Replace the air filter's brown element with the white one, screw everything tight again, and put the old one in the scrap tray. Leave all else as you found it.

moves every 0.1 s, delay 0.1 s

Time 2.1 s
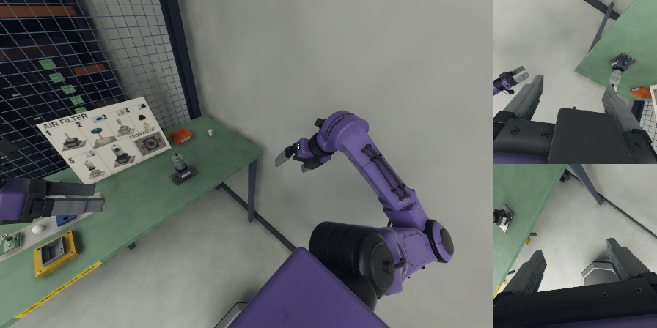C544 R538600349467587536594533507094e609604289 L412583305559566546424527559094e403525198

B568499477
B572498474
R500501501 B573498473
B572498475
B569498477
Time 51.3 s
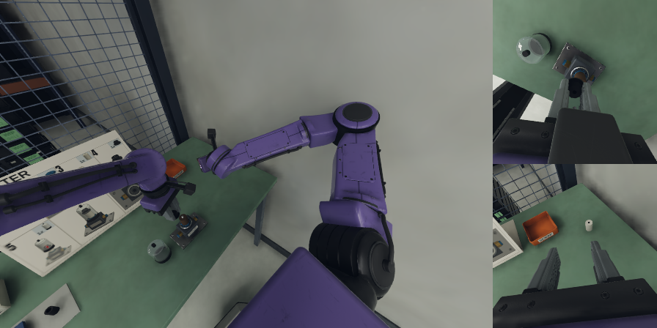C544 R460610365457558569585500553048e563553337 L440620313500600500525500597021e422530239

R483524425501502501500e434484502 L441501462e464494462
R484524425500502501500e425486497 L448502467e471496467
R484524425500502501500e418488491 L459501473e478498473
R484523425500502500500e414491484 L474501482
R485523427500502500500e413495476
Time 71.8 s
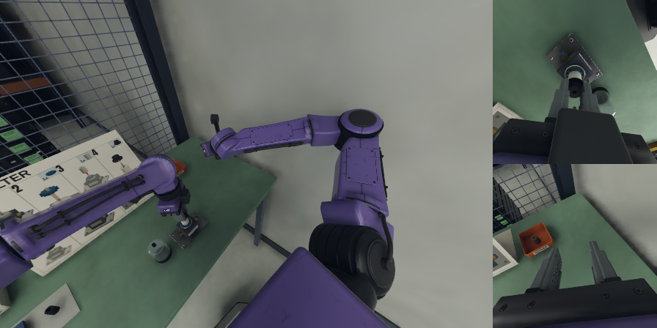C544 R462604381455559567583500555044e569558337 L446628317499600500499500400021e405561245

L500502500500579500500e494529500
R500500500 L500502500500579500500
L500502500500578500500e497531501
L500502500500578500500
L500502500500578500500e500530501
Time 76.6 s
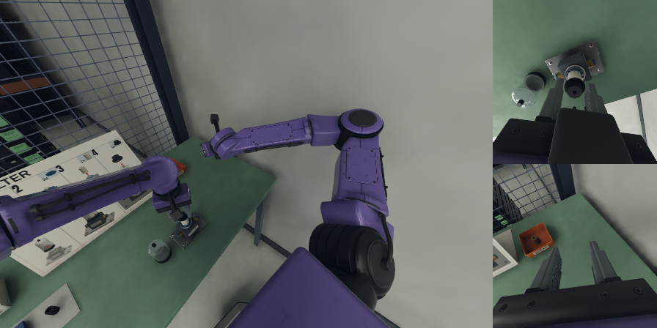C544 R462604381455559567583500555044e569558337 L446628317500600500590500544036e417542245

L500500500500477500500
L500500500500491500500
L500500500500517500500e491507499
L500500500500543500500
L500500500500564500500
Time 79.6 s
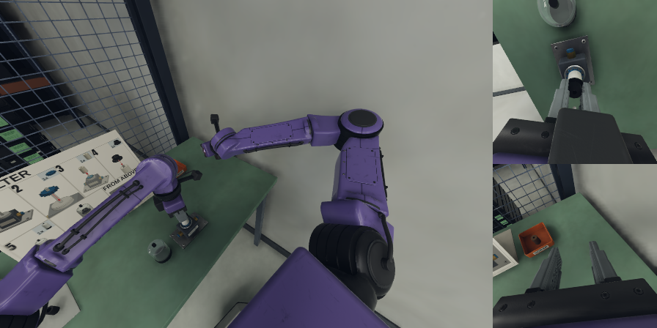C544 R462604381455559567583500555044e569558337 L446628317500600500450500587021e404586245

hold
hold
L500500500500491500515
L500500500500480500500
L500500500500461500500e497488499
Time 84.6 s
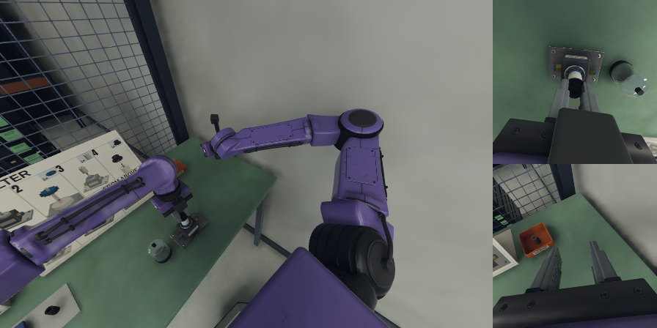C544 R462605381455559567583500555044e569558337 L446628317499600500428500431021e403569245

L500499500500579500500
L500499500500579500500e501528501
L500499500500579500500
L500499500500579500500e503526501
L500499500500579500500
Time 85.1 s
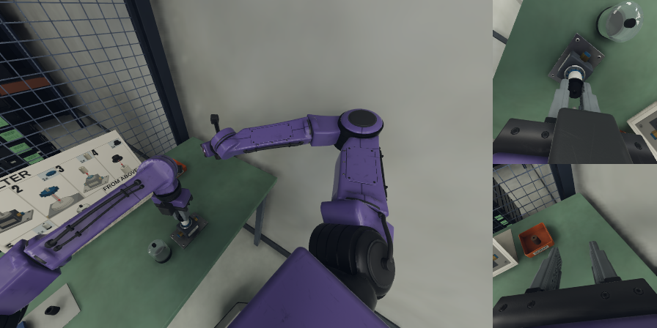C544 R462605381455559567583500555044e569558337 L446629317499600500401499516021e403579245

L500499500499575500500e505526500
L500499500500556500500
hold
L500499500500515500500
hold
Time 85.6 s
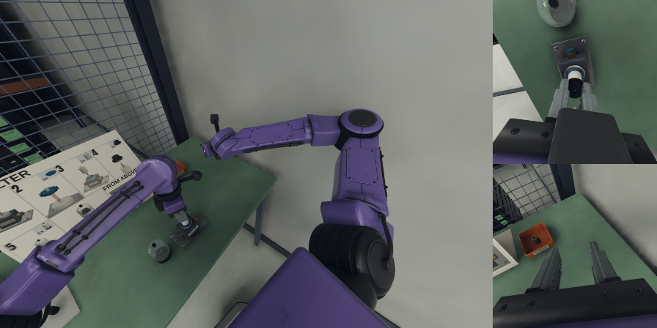C544 R462604380455559567583500555044e569558337 L446628317500600500448500586021e405587245

hold
hold
L500499500500491500515
L500499500500480500500
L500500500500461500500
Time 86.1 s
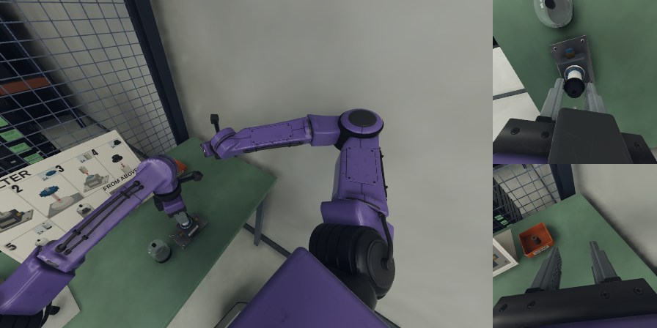C544 R462604381455559567583500555044e569558337 L446628317500600500449499586036e405588246

L500500499500445500500e495482498
L500500499500434500500
L500500499500428500500e496479498
L500500500500427500500
L500500500500426500500e498478498
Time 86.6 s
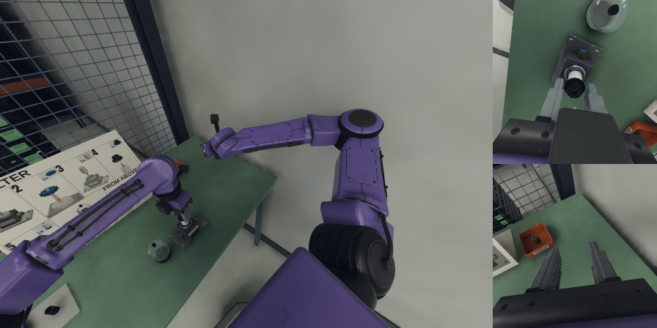C544 R462604381455559567583500555044e569558337 L446628317499600500405499530036e403581245

L500500500500425500500
L500500500500425500500e501477500
L500500500500425500500
L500499500500425500500e502477499
L500499500500425500500
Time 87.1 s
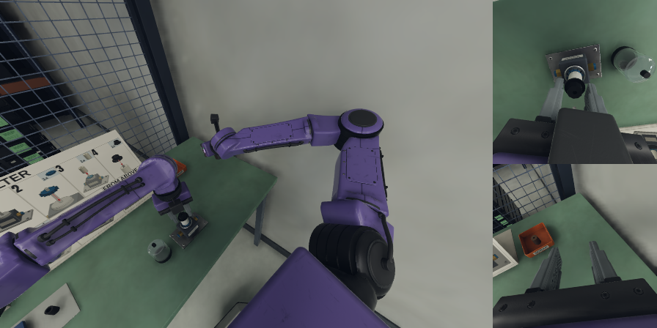C544 R462604381455559567583500555044e569558337 L446628317500600500422500438036e403572245

L500499500500425500500
L499500500500425500500e505475499
L499500500500425500500
L499500500500425500500e507477499
L500499500500425500500
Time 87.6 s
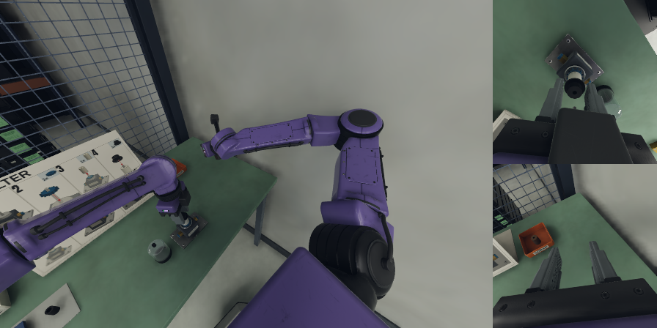C544 R462605381455559567583500555044e569558337 L446629317500600500508500400036e405562245

L500499500500426500500e510476499
L500499500500426500500
L500499499500426500500e513475499
L500500499500425500500
L500500499500425500500e516475499
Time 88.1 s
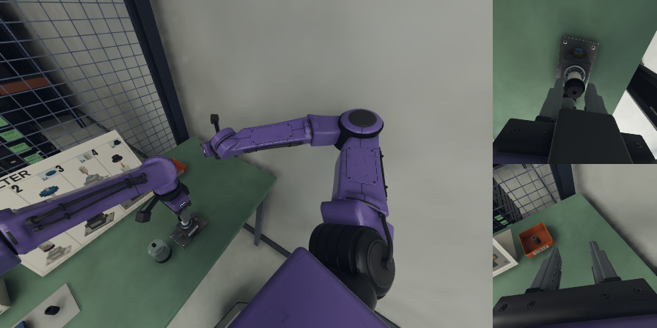C544 R462604381455559567583500555044e569558337 L446628317500600500587500450036e409552245

L499500500500425500500
L499499500500425500500e519477500
L499499500500428500500
L500499500500442500500
L500499500500460500476
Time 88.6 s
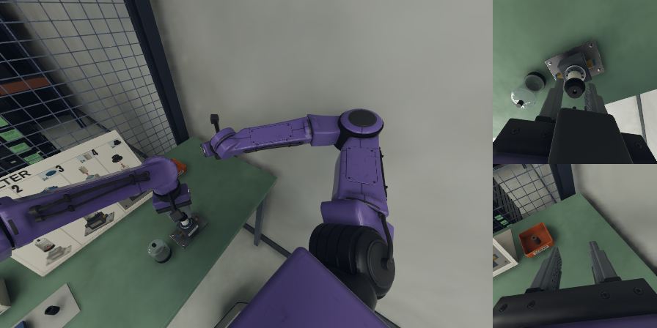C544 R462604381455559567583500555044e569558337 L446628317500600500590500544036e416543245

L500500500500477500500
L499500500500492500500
L499500500500516500500e493507500
L499500500500541500500
L500500500500560500500e479521500
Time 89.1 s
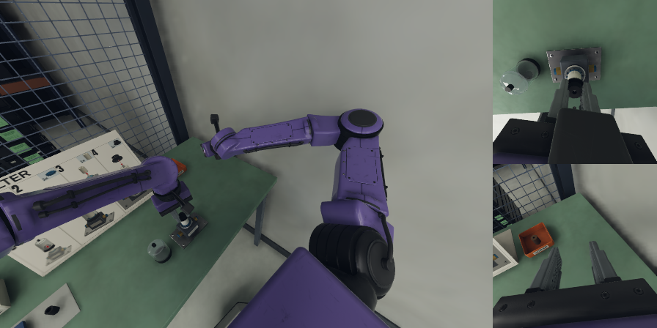C544 R462604381455559567583500555044e569557337 L446628317500600500580500560021e419540245

L500500500500569500500
L500500500500573500500
L500500500500574500500e480526500
L500500500500575500500
L500500500500575500500e482529500
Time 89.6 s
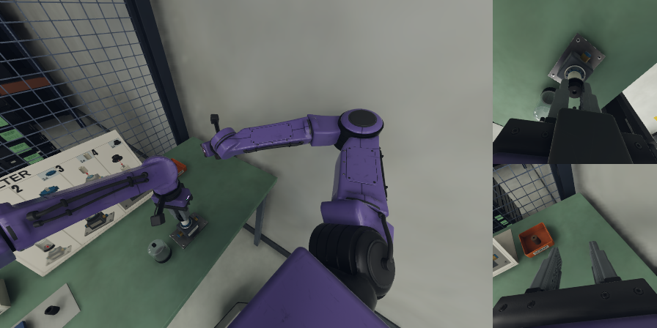C544 R462604381455559567583500555044e569558337 L446628317500600500599500484021e412548245

L500500500500575500500
L500500500500574499500
L500500500500574499500e488527500
L500500500500574500500
L500500500500575500500e491529501
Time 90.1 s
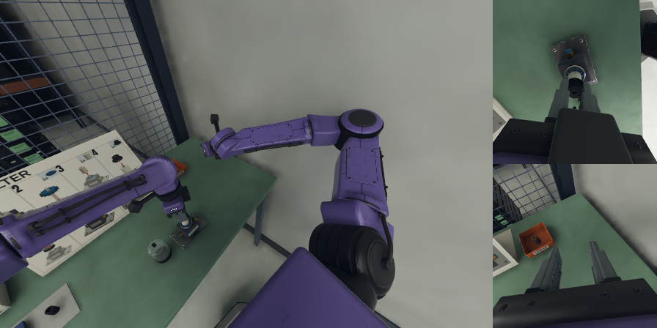C544 R462604381455559567583500555044e569558337 L446628317500600500542500409021e407557245

L500500500500575500500
L500500500500575500500e493529500
L500500500500575500500
L500500500500574500500e497527502
L500500500499574500500
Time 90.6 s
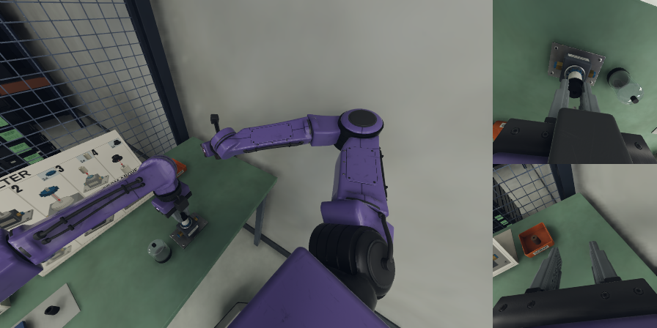C544 R462604381455559567583500555044e569558337 L446629317499600500440500420021e403568245

L500500500499574500500e499527501
L500500500499574500500
L500500500500567500500
L500500500500557500500e500519499
L500500500500539500500
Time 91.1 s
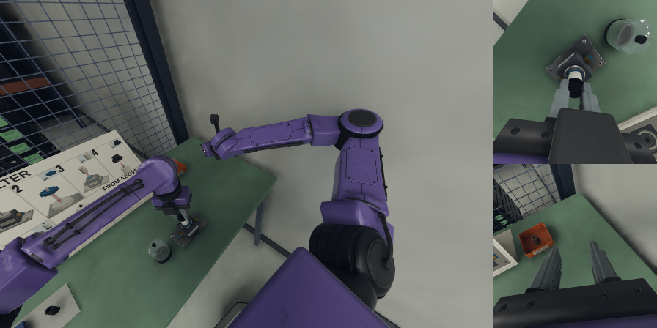C544 R462605380455559567583500555044e569558337 L446629317499600500400499493021e403577245

hold
hold
L500500500500504500500
hold
hold
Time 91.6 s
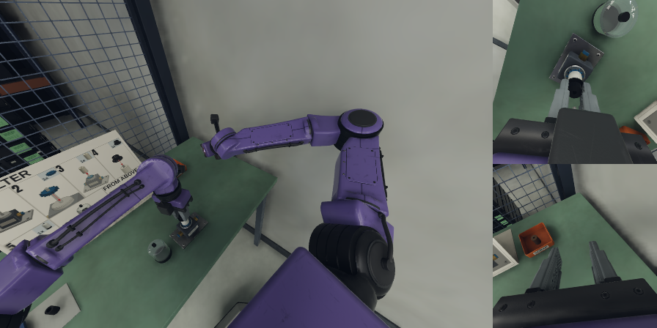C544 R462604381455559567583500555044e569558337 L446629317500600500403499526021e403580245

hold
L500500500500513500500
L500500500500524500500
L500500500500535500500e502511501
L500500500500538500500
L500500500500530500500
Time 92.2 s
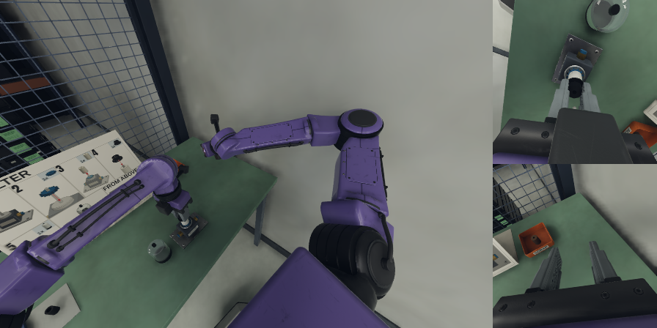C544 R462604381455559567583500555044e569558337 L446629317500600500409500543021e403581245

hold
hold
hold
hold
hold
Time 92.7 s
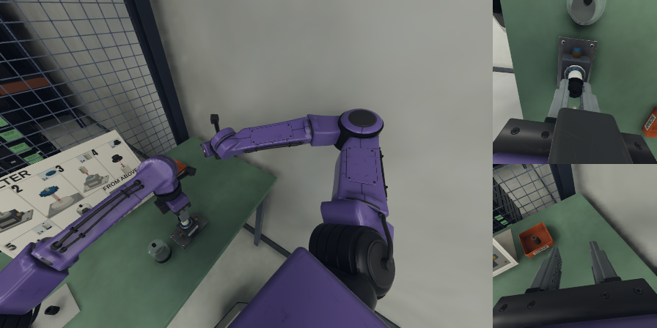C544 R462604381455559567583500555044e569558337 L446629317500600500423500563021e404584246

L500500499500501500523
hold
hold
L500499500500501500500
L500498500500499500524
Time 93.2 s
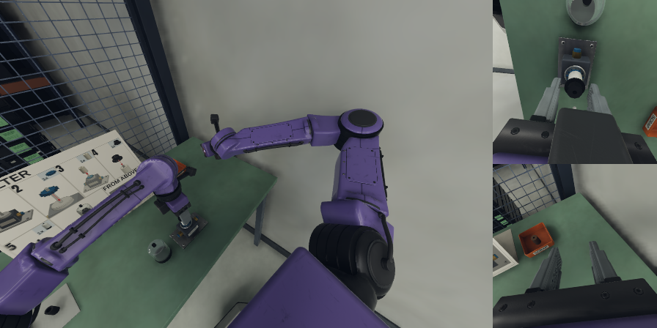C544 R462604381455559567583500555044e569558337 L446629317500600500423500564044e404584245

L500493500500489500500
L500487500500476500500e499488500
L499480498500460500500
L497477496500447500500
L492482489500438500500e489467490
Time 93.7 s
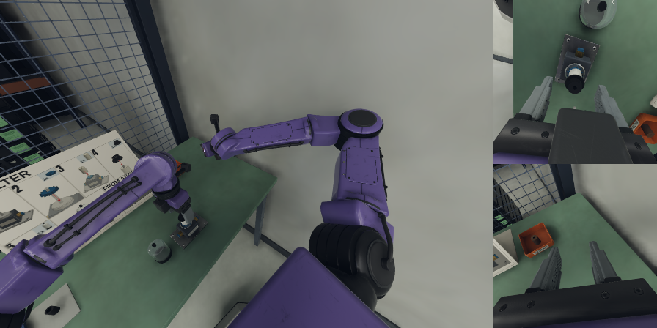C544 R462605381455559567583500555044e569558337 L446625317500600500410500543068e403581245

L487490483500434500500e484471484
L483497478500432500500e480476478
L481501475500432499500e479476475
L481503474500432500500e481477475
L481503474500432500500e482475473
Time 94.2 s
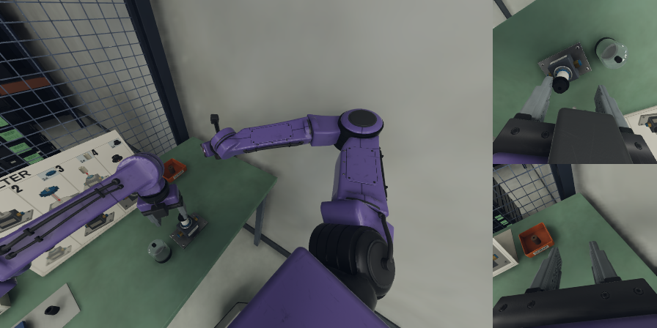C544 R462604381455559567583500555044e569558337 L441622310500600501408500460068e398570240

L481503474499432500500e484476473
L481503474499432500500e486475473
L481503473499432499500e488476473
L481503474500435500500e490477474
L484502478500443500500e492480477
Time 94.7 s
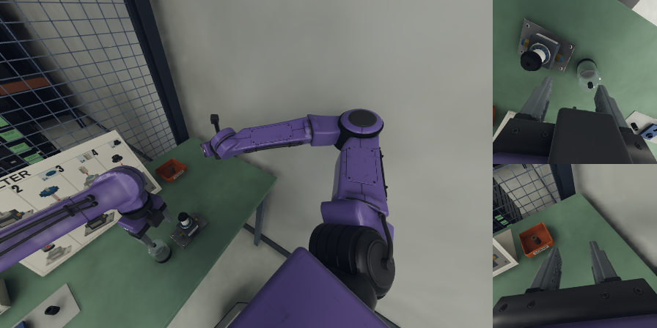C544 R462605381455559567583500555044e569558337 L435623301500600500465500406068e392561230

L487502482500455500500
L492501489499470500500
hold
hold
hold
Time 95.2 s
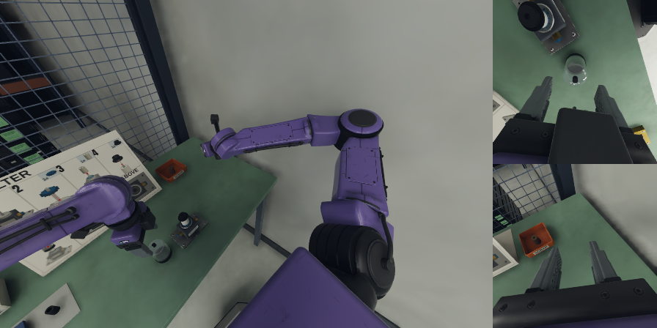C544 R462605381455559567583500555044e569558337 L430624295500600500523500403068e390555223

L500500499500500500500
hold
hold
L500513500
L499527500
L499543500e496524506
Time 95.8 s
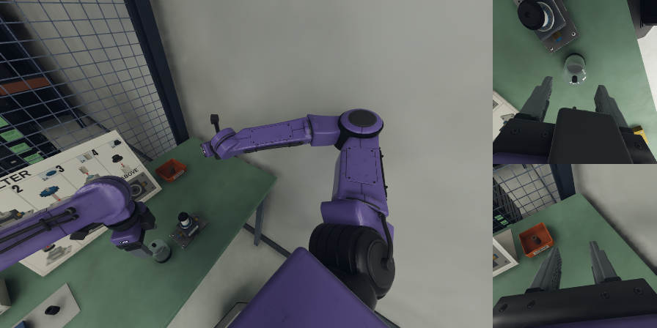C544 R462605381455559567583500555044e569558337 L430624295500600500523500403068e389555223

L500551500e496529507
L500550500
L500544499
L500530499
hold
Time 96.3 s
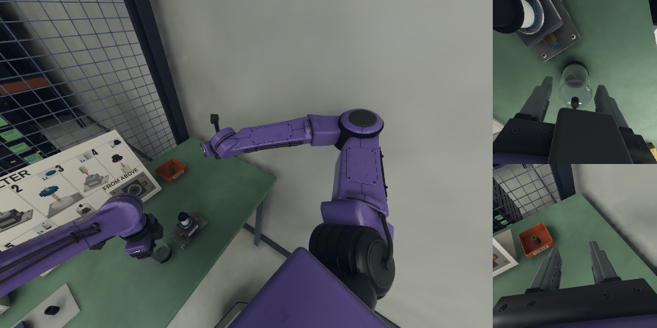C544 R462604380455559567583500555044e569557337 L430641295500600499523500403068e389563226

hold
L500502500501500500469
hold
L500500500
hold
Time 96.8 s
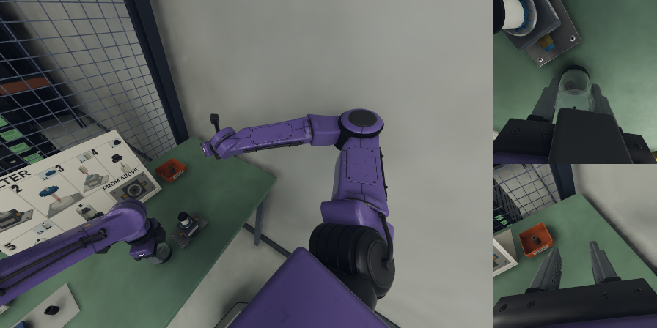C544 R462604381455559567583500555044e569557337 L430645295500600500523500403048e388565226

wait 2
L500489500500488500500
L500477500500475500500e502482497
L500461500500457500500e505468495
L500450500500444500500e508458493
L500443500500436500500e512451491
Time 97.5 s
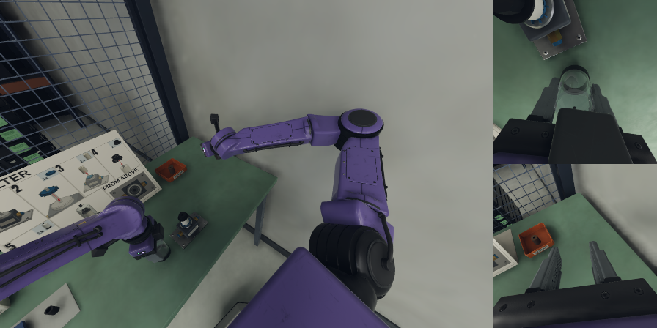C544 R462604381455559567583500555044e569557337 L430640295500600501542501409048e389561225

L501441500499432499500e517448491
L503444502499430499500e521449492
L505449507499429499500e526451496
L511460514500429500500e532457506
L517472522500429500500e538463515
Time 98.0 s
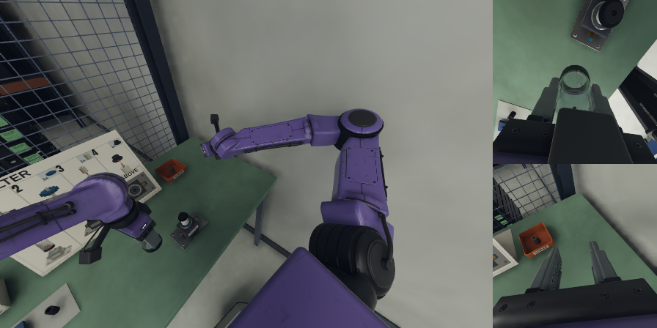C544 R462604381455559567583500555044e569558337 L430619295500600500596500473048e395543222

L523483530500430500500e543471525
L526491535500430500500e548477530
L528496538500430500500e551483533
L528499538501430500500e552488533
L526505536501432500500e550493531
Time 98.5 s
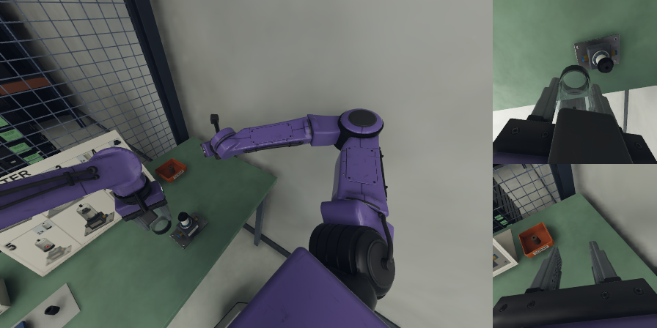C544 R462604380455559567583500555044e569558337 L438612306500600499580501560048e411531231

L523511531501435500500e546498528
L516521521501445500500e535502522
L509526512501457500500e524504516
L503522505501473500500
hold
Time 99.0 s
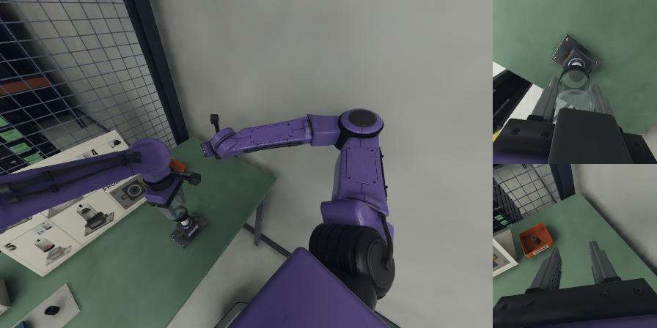C544 R462604380455559567583500555044e569558337 L446617316500600499512501599048e427530241

hold
L500502499
hold
hold
L501511500
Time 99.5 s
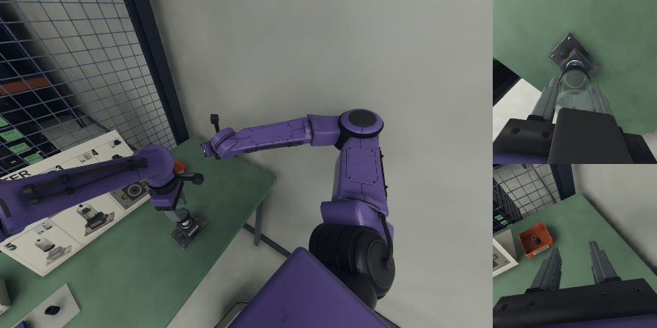C544 R462604381455559567583500555044e569558337 L446620317500600500499500600048e429531242

L501522500
L501531500
L501532500
L501528500
L500521500500504501500
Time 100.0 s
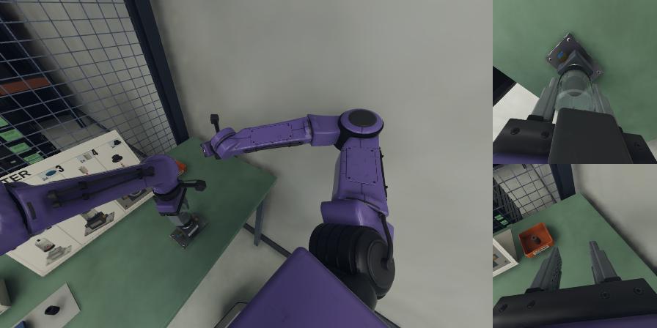C544 R462604380455559567583500555044e569558337 L447629317500600500500500600048e429533245

L500514499500522501500e489512504
L500507499500545500500
L500502499500563500500
L500502499500573500500e471520499
L500502499500577500500
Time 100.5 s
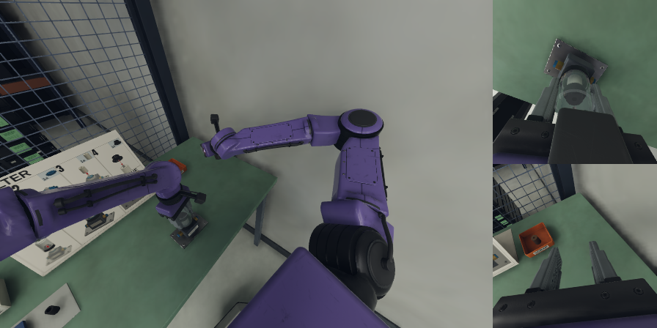C544 R462604381455559567583500555044e569558337 L446633317500600500532500595048e425538247

L500502499500579500500
L500502499500579500500e473525499
L500502499500579500500
L500502499500579500500e475529499
L500502499500579500500
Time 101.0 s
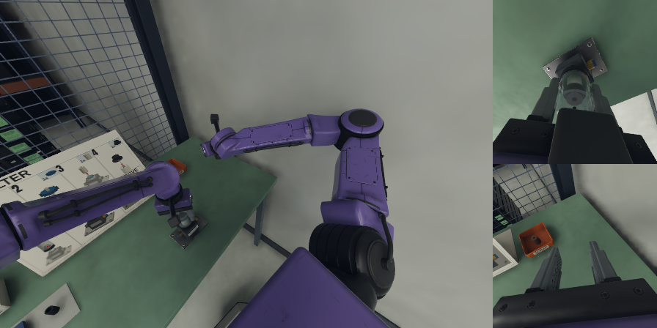C544 R462604381455559567583500555044e569558337 L446633317500600500599500513048e415546246

L500502500500579500500
L500502500499579500500e484529500
L500502500500579500500
L500502500500579500500e486531500
L500502500500579500500
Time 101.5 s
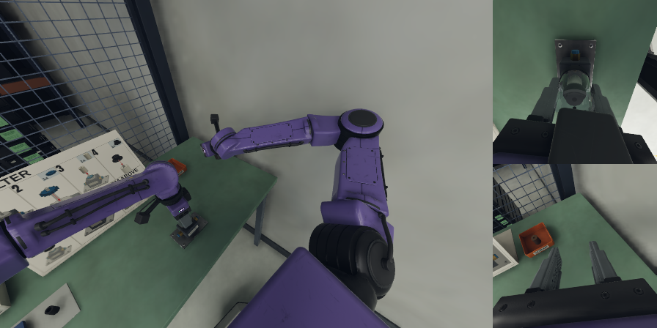C544 R462604381455559567583500555044e569558337 L446633317500600500563500422048e408556245

L500502500500579500500e490529500
L500502500500580500500
L501502500500580500500e493529500
L501502500500579500500
L501502500500579500500e495529499
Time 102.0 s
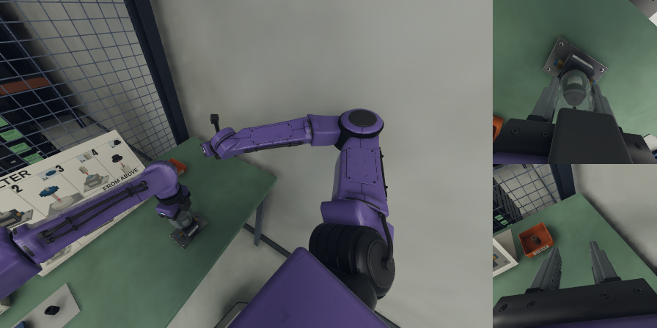C544 R462604381455559567583500555044e569558337 L446633317500600500466500406048e404566245

L501502500500579500500
L501502500500579500500e498528501
L501502500500579500500
L501502500500579500500e501528501
L501502500500579500500
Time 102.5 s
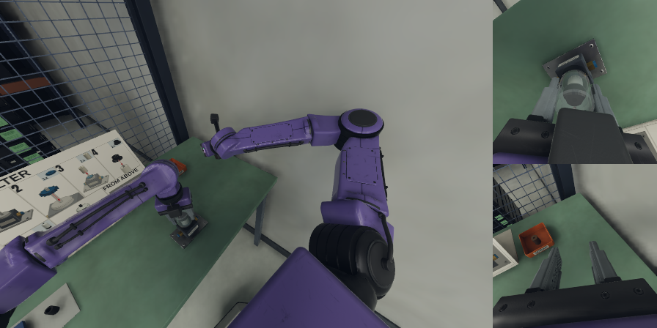C544 R462604381455559567583500555044e569558337 L446633317500600500402500480048e403575245

L501502500500579500500e503527501
L501502499500579500500
L501502499500576500500e503525499
L501502499500557500500
hold
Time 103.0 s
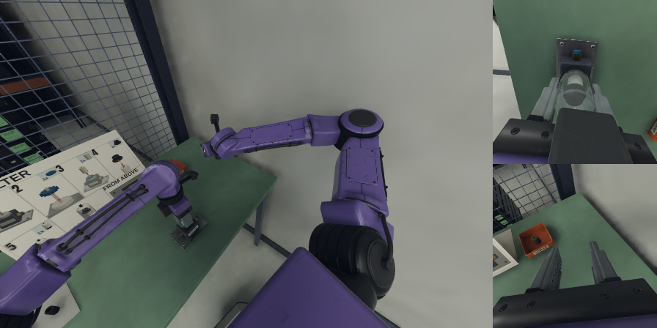C544 R462604381455559567583500555044e569558337 L446633317500600500431500572048e404584245

hold
L501502500500506500500
hold
hold
hold
